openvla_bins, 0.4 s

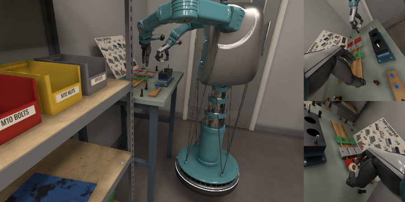R 75 -296 1437, -3 93 37, -95 8 -29, 15, tips 17 25 106, 18 66 108, 6 44 64. L -33 -222 1097, -3 93 37, 14 37 -92, 70, tips 15 -4 124, 21 -89 125, 4 -89 125. Base. Camera 1210, 3 -93 -37

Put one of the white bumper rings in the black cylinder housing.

122 131 98 127 161 141 29 128 128 128 128 128 128 128 128 128 128 128 128 128 128 128 187 128 128 128 128 128 128 128 128 128 128 128 128
